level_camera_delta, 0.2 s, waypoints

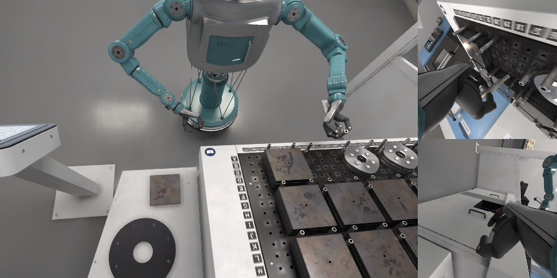R 41 1103 477, 23 57 -79, 96 0 28, 15, tips 17 26 106, 17 68 107, 6 44 74. L 606 768 339, 45 -7 -89, 86 -22 45, 2, tips 18 -34 106, 19 -57 107, 6 -45 63. Base. Camera 1217, 9 92 37, 99 -10 0

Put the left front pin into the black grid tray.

R500500500500500500499t500500500i500500500m500500500 L498528489493501501499t501492497i501508496m500500500
